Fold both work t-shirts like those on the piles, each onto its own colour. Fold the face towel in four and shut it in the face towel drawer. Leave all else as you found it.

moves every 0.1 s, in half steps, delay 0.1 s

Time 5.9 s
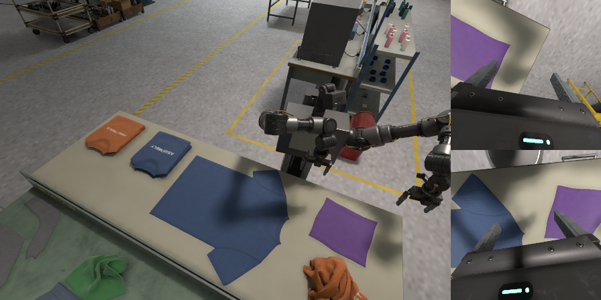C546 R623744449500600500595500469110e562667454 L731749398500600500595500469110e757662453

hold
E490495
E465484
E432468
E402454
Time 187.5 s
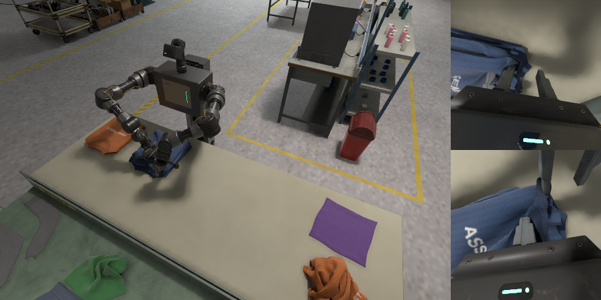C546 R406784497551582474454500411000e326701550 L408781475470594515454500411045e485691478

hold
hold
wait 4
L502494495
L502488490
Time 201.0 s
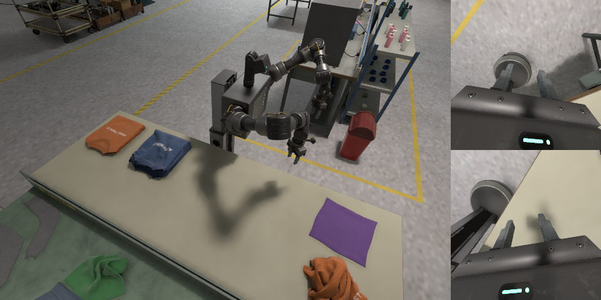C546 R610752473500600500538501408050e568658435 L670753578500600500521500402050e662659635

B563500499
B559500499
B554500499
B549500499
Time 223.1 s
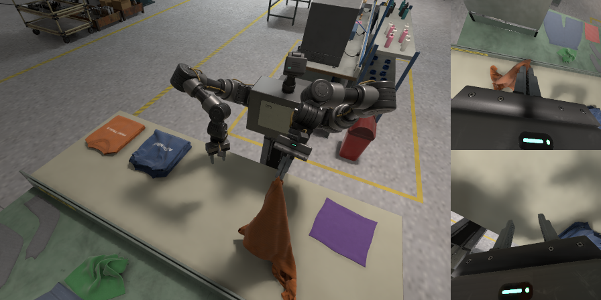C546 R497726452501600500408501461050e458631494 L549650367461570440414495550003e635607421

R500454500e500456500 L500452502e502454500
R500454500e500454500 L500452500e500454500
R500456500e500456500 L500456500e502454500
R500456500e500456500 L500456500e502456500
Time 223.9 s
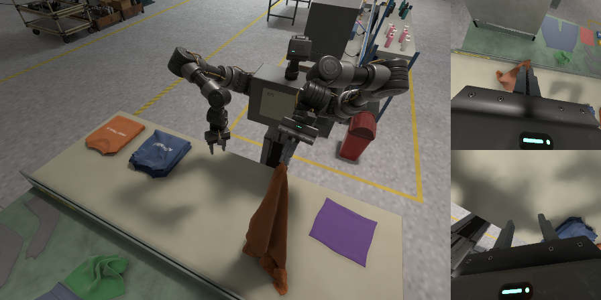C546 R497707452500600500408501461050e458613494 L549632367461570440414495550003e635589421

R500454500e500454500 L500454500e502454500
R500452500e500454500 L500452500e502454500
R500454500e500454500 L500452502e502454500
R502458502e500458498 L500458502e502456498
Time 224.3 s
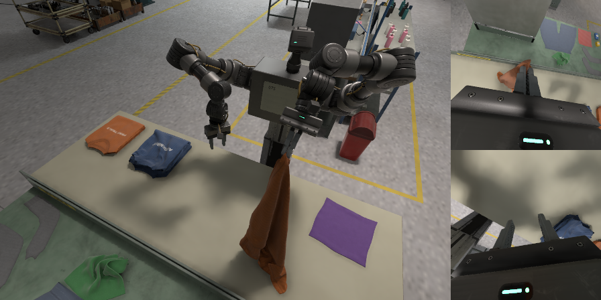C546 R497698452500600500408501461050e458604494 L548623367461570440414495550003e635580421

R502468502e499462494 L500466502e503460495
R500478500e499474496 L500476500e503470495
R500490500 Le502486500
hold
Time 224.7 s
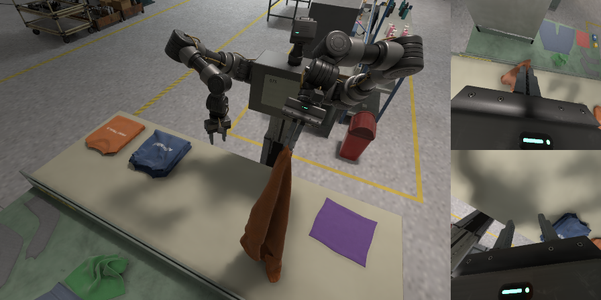C546 R497693452501600500408501461050e458598493 L549617367461570440414495550003e635574421

L500498500
hold
hold
hold
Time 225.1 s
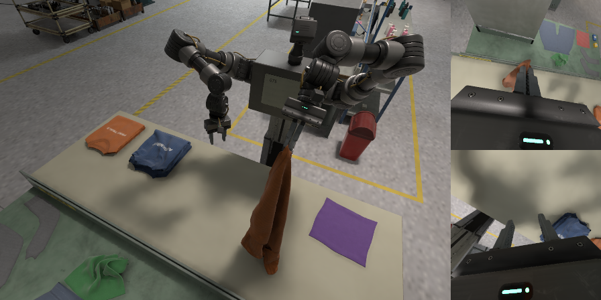C546 R497693452501600500408501461050e458598493 L548617367461570440414495550003e635574421

E499498
E494482
E486458
E479437
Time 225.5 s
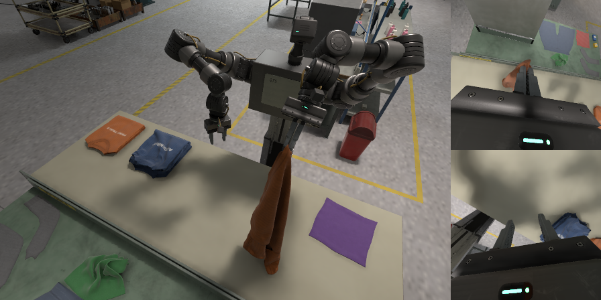C546 R497692452500600500408501461050e458598493 L549617367461570440414495550003e635574421

E478435
E485453
hold
hold
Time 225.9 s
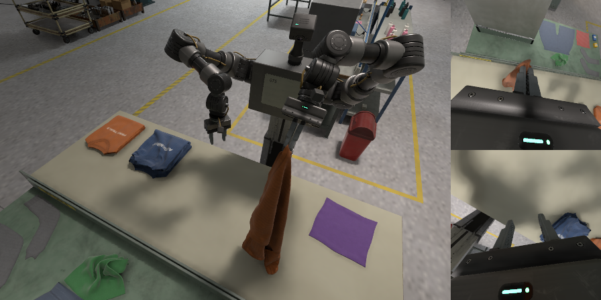C546 R497692452500600500408501461050e458598493 L549617367461570440414495550003e635574421

hold
hold
hold
hold
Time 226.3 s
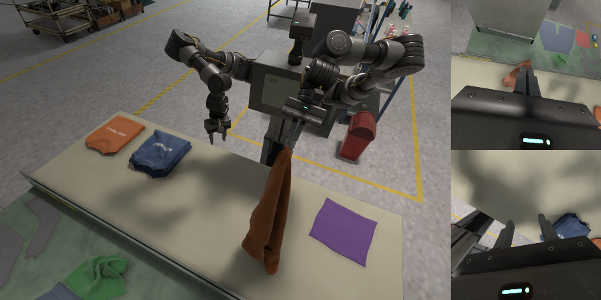C546 R497692452500600500408501461050e458598493 L549617367461570440414495550003e635574421

hold
hold
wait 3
R500502500498500501505
R501510496494502500500 L493492504499502503500
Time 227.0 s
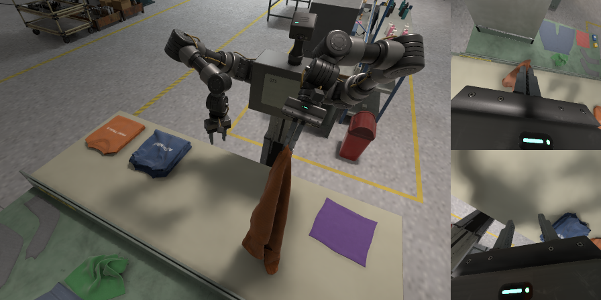C546 R497692452500600500408501461050e458598493 L549617367461570440414495550003e635574421

R501520489487504498500 L483486507499502504500
R504534480477506495500 L475478512501502508500
R506544473470508493504 L466474513501504508500
R509548470468510491500 L461470515501504510500
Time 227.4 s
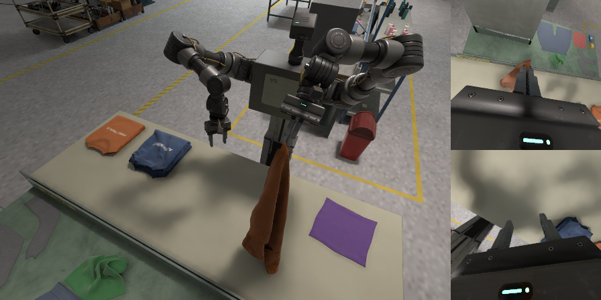C546 R498699448503599486407498465059e454604494 L544613369457569441415491552003e633573422

R513546469466512492500 L459472515501504510500
R514542466466512492500 L462474512501504510500
R518540465466512492500 L464474512501504508500
R520536464466510492500 L463474514501504508500
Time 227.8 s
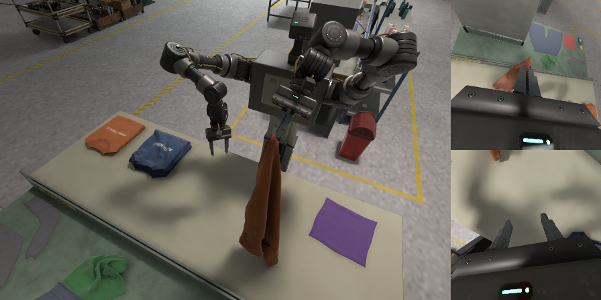C546 R500708441506593464404496473059e449615493 L536608371452567443417486554003e629573423

R522534464466510492504e487556487 L463476514501502508500
R524532463466510492500 L463478514501502510500
R528530462466512492500 L464478513501504508500
R531524459466510492500 L466480513501504508500
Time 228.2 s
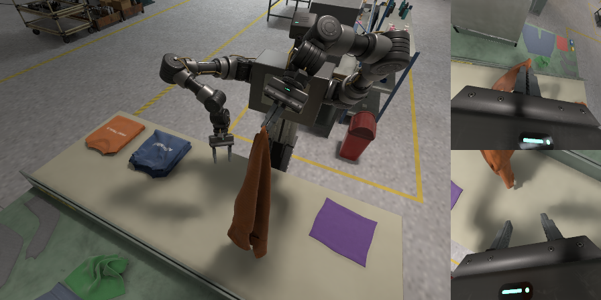C546 R504714434507584446402495480063e447627489 L529604374447564444419481555003e624573424

R534520455468510491497 L468482512502502506500
R537518457470510491500 L470484510502502506500
R537518459470508491500 L471484509500502506500
R529512467475506493500 L477488507500502506500
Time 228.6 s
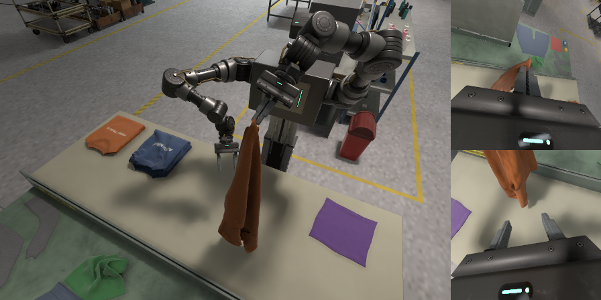C546 R512718425507568427401498488060e447644486 L522601376444563446421477556003e620573426

R519508475482506495500 L483490505
R510502486 L490494503
hold
R504498499497500499500
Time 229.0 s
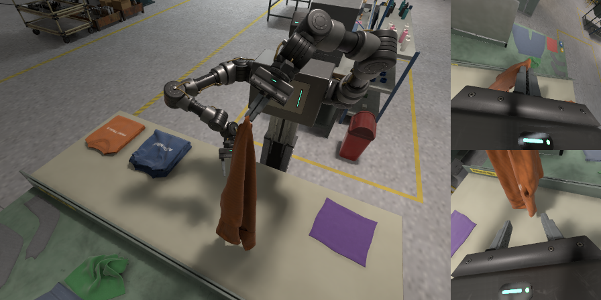C546 R514720421506562422400499491060e446653487 L520600377442562447421475557003e618573426

hold
L501498502
R501500502
hold
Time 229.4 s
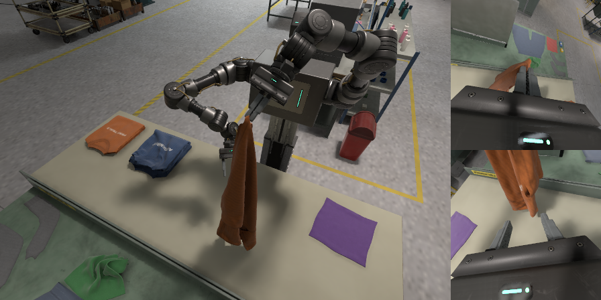C546 R515720421507561421400500491060e446654488 L520600377442562447421475557003e618573426

hold
R501500502
hold
hold
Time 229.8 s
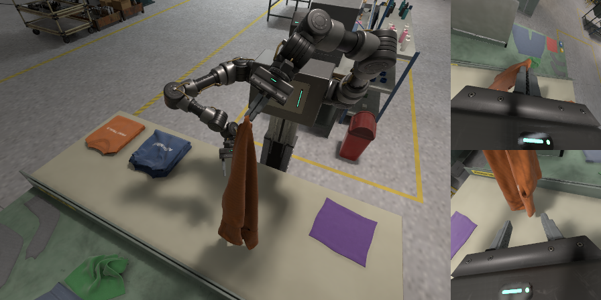C546 R515720421507561421400500491060e446654488 L520600377442562447421475557003e618573426

hold
hold
hold
hold
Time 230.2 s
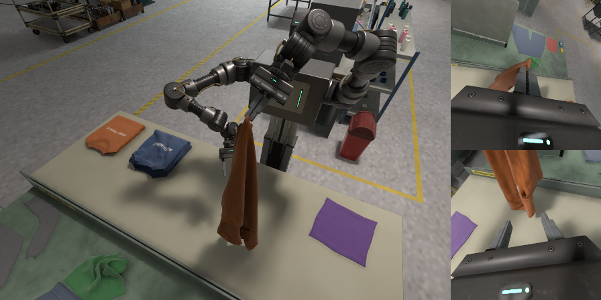C546 R515720421507561421400500491060e446654488 L520600377442562447421475557003e618573426

hold
R501498502
hold
hold
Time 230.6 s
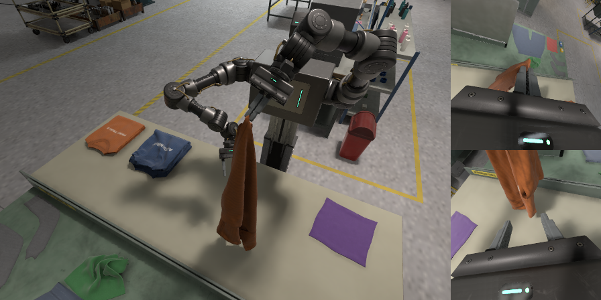C546 R515720422507561421400500491060e446654488 L520600377442562447421475557003e618573426

hold
hold
hold
hold
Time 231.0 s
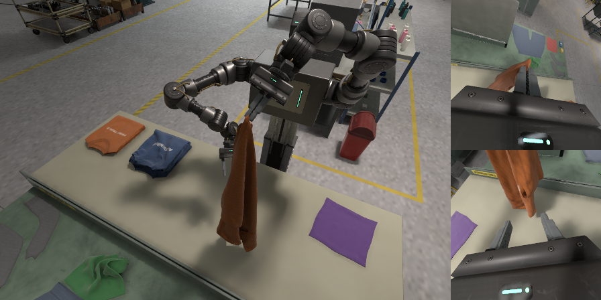C546 R515720422507561421400500491060e446654488 L520600377442562447421475557003e618573426

hold
hold
hold
hold
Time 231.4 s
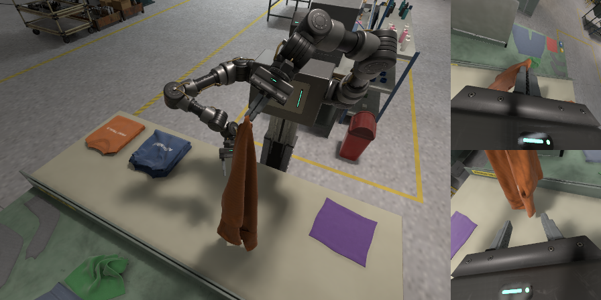C546 R515720422507561421400500491060e446654488 L520600377442562447421475557003e618573426

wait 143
R503506489502504499500
R505510475502512499500e533476447
R506514458500520500500e557468423
R508518445501524502500e574476409
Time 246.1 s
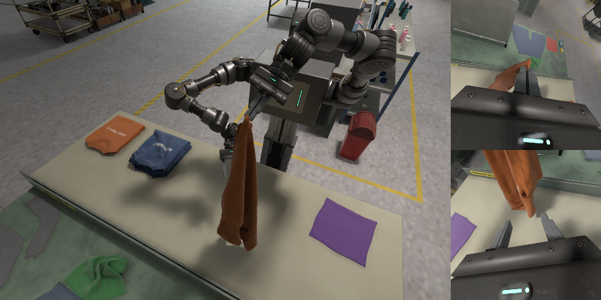C546 R515721419503562421400501496060e452651480 L519599377442562447421476557003e618573426

R505522437501524502500e576490421
R502524434500524500503e570504436
R498526434498520501500e552516454
R494528437500514500493e537520471
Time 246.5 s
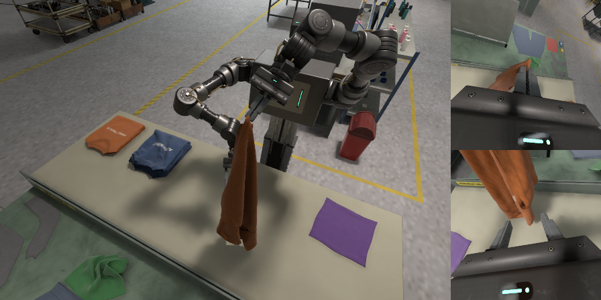C546 R516726406490562422401500513061e465651467 L520600376442562447421475557003e618573426

R491526438500510500500e528518483
R490526442500508500487e522514484
R489522453500506500500
R491516465
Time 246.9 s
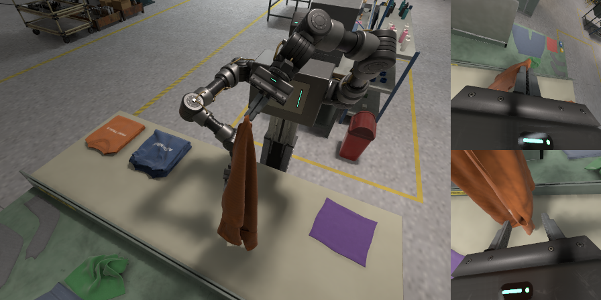C546 R514731393484562423402500520063e470654463 L519599377442562447421476557003e618573426

R495508483
hold
hold
hold
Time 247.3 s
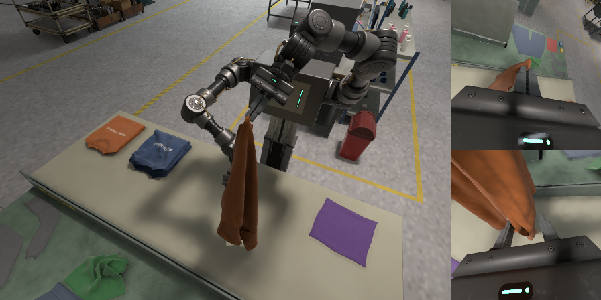C546 R513733390484562423402500521050e470655463 L520600377442562447421475557003e618573426

hold
hold
hold
hold
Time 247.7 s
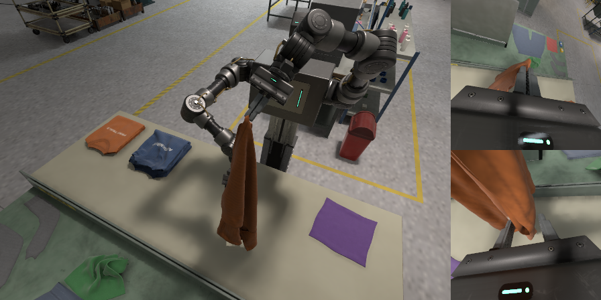C546 R513733390484562423402500521050e470655463 L520600377442562447421475557003e618573426

hold
hold
hold
hold
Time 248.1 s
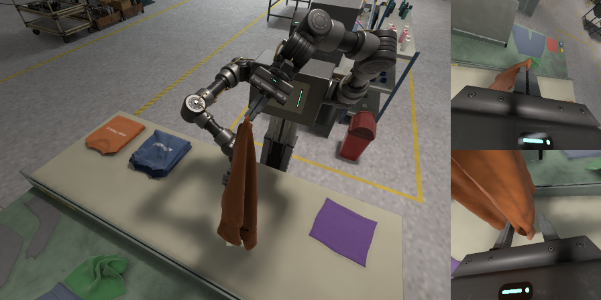C546 R513733390484562423402500521050e470655463 L520599377442562447421475557003e618573426

hold
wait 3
R500500500500500500490
hold
hold
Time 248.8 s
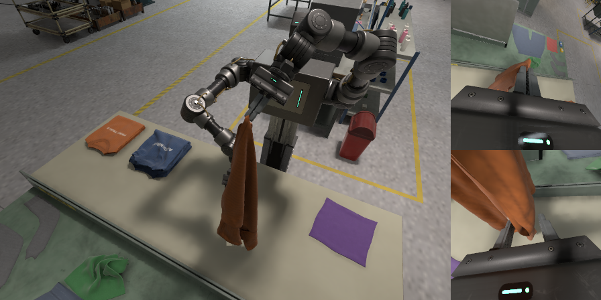C546 R513733390484562423402500521049e470655463 L520599377442562447421475557003e618573426

hold
hold
hold
R500498500500500500490
hold
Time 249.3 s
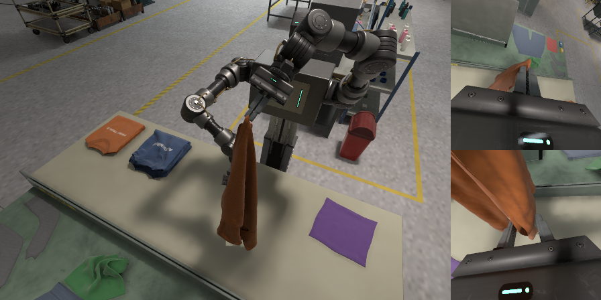C546 R513733390484562423402500521033e470655463 L520600377442562447421475557003e618573426

hold
hold
R501500502500500500490
hold
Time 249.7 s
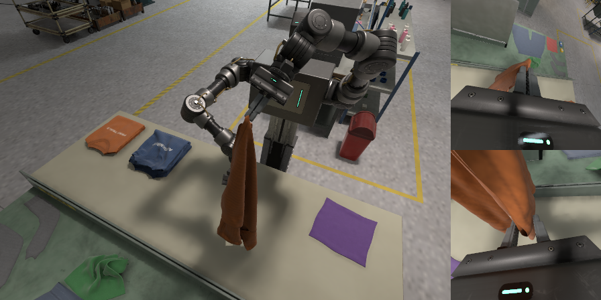C546 R513733390484562423402500521023e470655463 L520600377442562447421475557003e618573426

hold
hold
R500500500500500500490
hold
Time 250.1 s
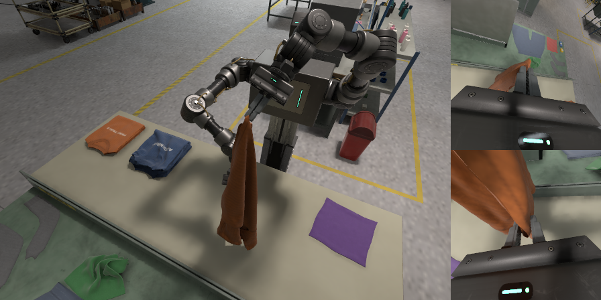C546 R513733390484562423402500521013e470655463 L520600377442562447421475557003e618573426

hold
hold
R500498500498500501495
R500498500498500501495
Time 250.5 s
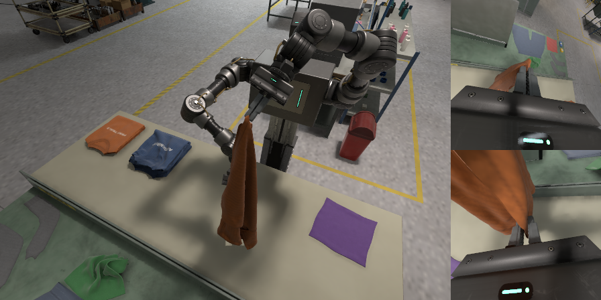C546 R513733390484561423402500521004e470655463 L520600377442562447421475557003e618573426

R501500502500500500500
hold
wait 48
R488490502503498503500 L510498493503496503500
R472478503504496507500 L520496483508492506500
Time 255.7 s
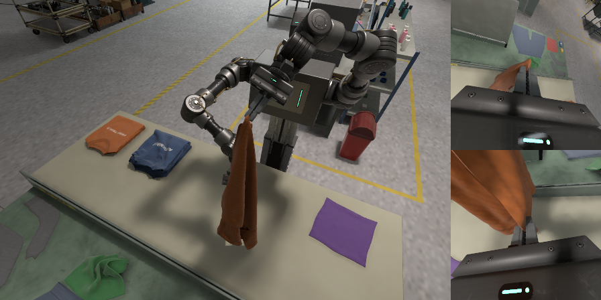C546 R512732390484562423402500520004e470654464 L520599376442562447421475556003e618573426

R451462505507494510500 L531492471511486509500
R441456506511492513500 L537492465514482510500
R433448509511490515500 L542492461514478512500
R433448509511490515500 L542492461514478512500
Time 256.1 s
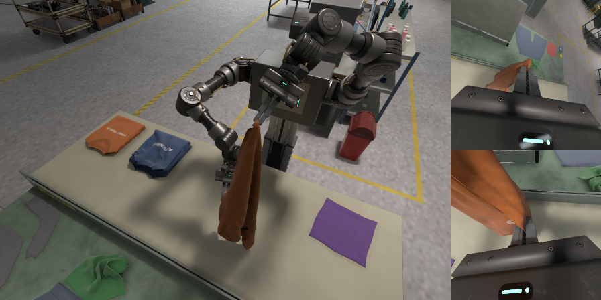C546 R501724391483565426402490514004e463645468 L527598369444563446417464544003e622574423

R435446506509490516500e473438528 L542494461514478512500
R436444504510488518500 L540494462513480513500
R437438506510488518500 L538496462513480513500
R441436506510490518500 L535498466513480513500e515504493
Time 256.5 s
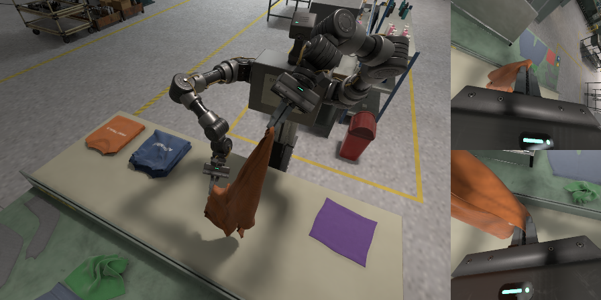C546 R488713393481568429403478505004e458633475 L535597362447564444416454528003e626575420

R444434508508490518500 L531498467513480513500e511504494
R442434508506490519500 L528498470513480513500e510504493
R442434510505490517500 L527500472513480513500
R445434511507490517500 L526500475513482513500
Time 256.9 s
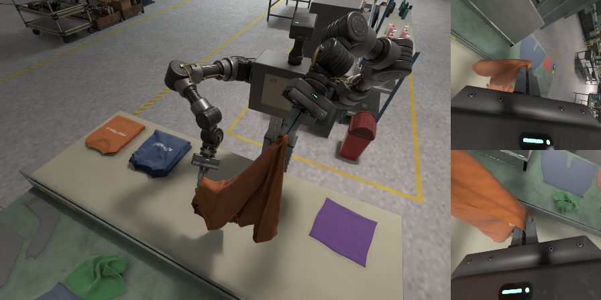C546 R477699394477569431406466497004e454622482 L541597355449564443418444511003e628576419

R445434511508490518500 L526500475510484512500
R446432509508490518500 L526502475510484512500
R448430508508490518500 L524502476510484512500
R452428509507490517500 L522502476513484513500
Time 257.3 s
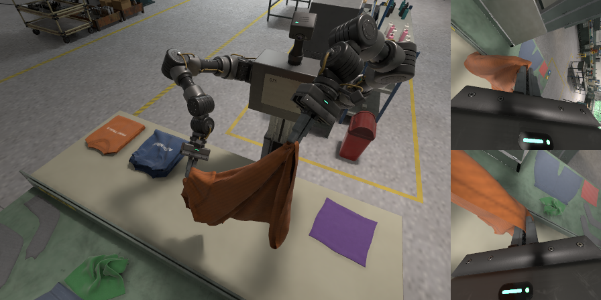C546 R464684396473570433412454487004e452614490 L546598349450565442423437496003e630578417

R458424507507490517500e503452530 L520500479511484513500
R459420505507490517500e510450526 L520500479510484512500
R468418500508490518500e516450518 L520500479510484512500
R475418493508490518500e520454510 L522502478510482512500
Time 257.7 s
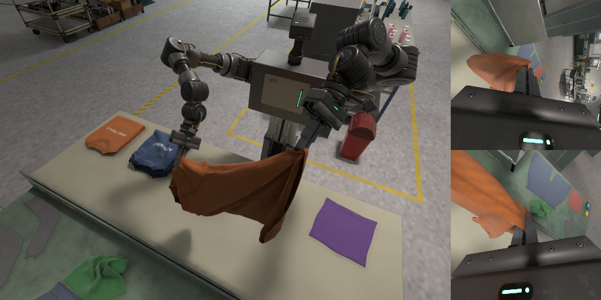C546 R457669397470570435420445478004e453604495 L550598345451565442430431483003e631580415

R484416488508490518500e527454504 L522502476510482512500
R487416487508490518500e532454500 L523504474510484512500
R491416486508490518500 L522502476510486512500
R489414487508490518500 L520500479508484512500
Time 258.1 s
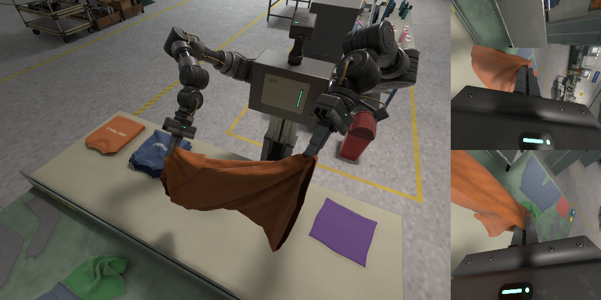C546 R454652394466569437429437469004e459595496 L554599340452565441438428470003e631581414

R490414488508490518500 L519500479507484510500
R489414491505490517500 L517500480507486510500
R490412488505490517500 L517500482507486510500
R492412488505490517500 L517500482506486511500
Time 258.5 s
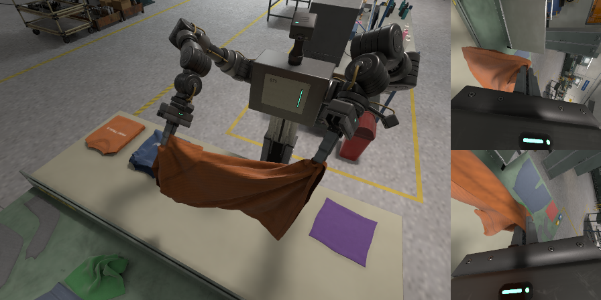C546 R452634392462568437440431461004e466588495 L558599336454565440447425461002e631582412

R494414487505492517500 L517500482506486511500
R494414487505492517500 L517502482506488511500
R492414488505492517500 L515502482506488511500
R490412489504490518500 L513500483505488509500
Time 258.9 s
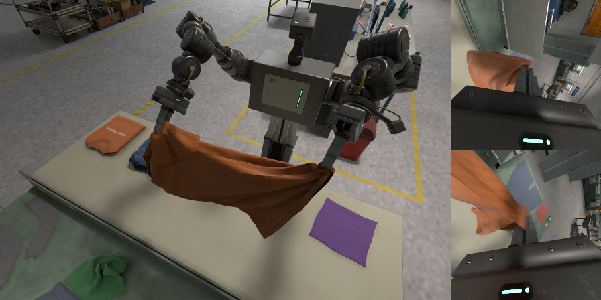C546 R451617389458566438450426455004e475581493 L561599332454564438456423453002e633584411

R493414490503492516500 L512500484505488509500
R493416490505492515500 L510500484505490509500
R495428491504494513500 L509502489504492507500
R498448492503496510500 L510500491502494506500
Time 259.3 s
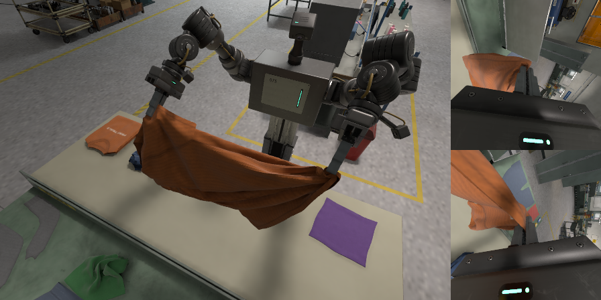C546 R449602387455564437460423450004e485577489 L562600329455564437463423448002e632585410

R499472496500498506500 L507500496
hold
hold
R497500503500500500500
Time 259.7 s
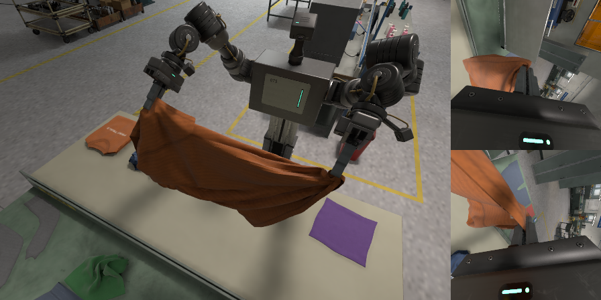C546 R449600387455563437462422450004e487577488 L563600329455563437464422448002e633585410

hold
hold
hold
hold
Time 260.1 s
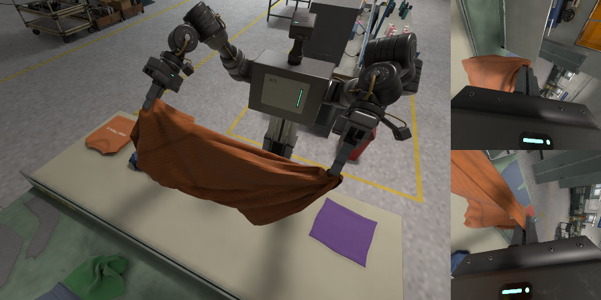C546 R449600387455563437462423450004e487577488 L563600329455563437464422448002e633585410

hold
hold
hold
hold
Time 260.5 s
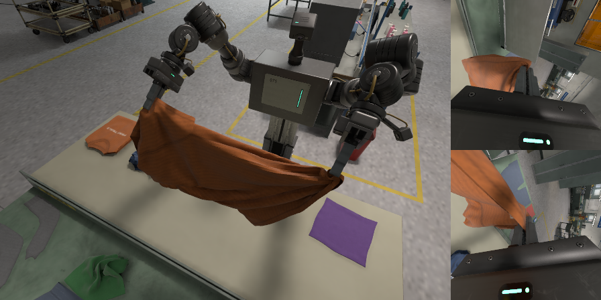C546 R449600387455563437462423450004e487577488 L563599329455563437464422448002e633585410

hold
L502500499
hold
hold
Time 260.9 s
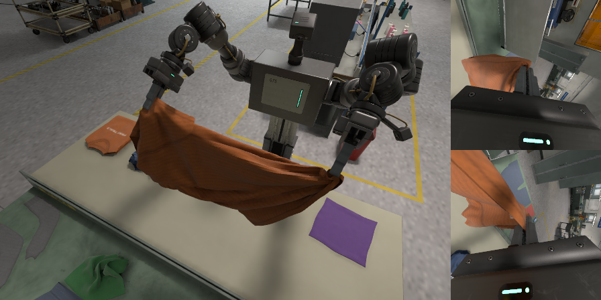C546 R449600387455563437462423450004e487577488 L563600329455563437464422448002e633585410

hold
hold
hold
hold
hold
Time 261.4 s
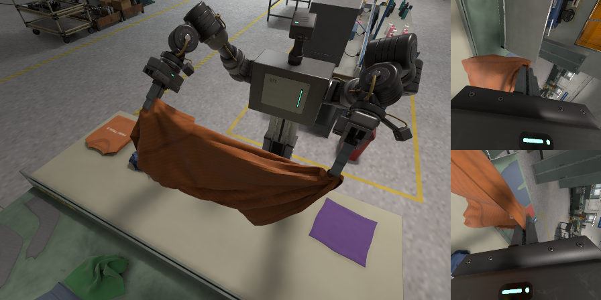C546 R449600387455563437462423450004e487577488 L563600329455563437464422448002e633585410

hold
hold
hold
hold
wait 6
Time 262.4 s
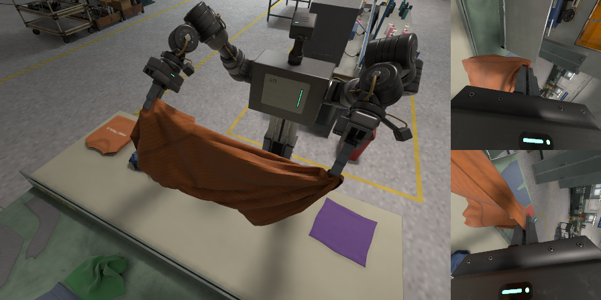C546 R449600387455563437462423450004e487577488 L563600329455563437464422448002e633585410

hold
R501516502499500496500 L499498504499500498500
R501536504498502492500 L497498509499504496500
R503560510496506489500 L494496513498506494500
R504574513496508487500 L490496516496510493500
